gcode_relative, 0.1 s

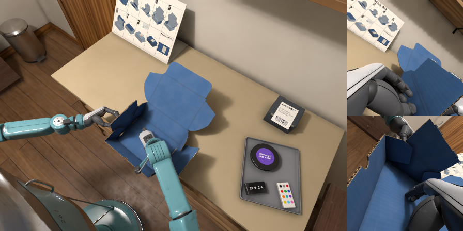R 482 -25 15, 10 -2 -99, 41 91 3, 96, tips 15 -13 122, 21 106 124, 4 107 125. L 465 135 61, 25 -95 -19, -97 -26 0, 11, tips 14 -33 125, 21 -60 126, 4 -59 125. Base. Camera 293 -288 833, 39 29 -87, 61 -79 1

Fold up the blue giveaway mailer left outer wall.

T1 G91 G1 X0.0 Y0.0 Z0.0 A0.0 B0.0 C0.0 S88.6
T2 G91 G1 X1.0 Y6.5 Z-2.7 A-0.8 B2.8 C0.5 S12.2
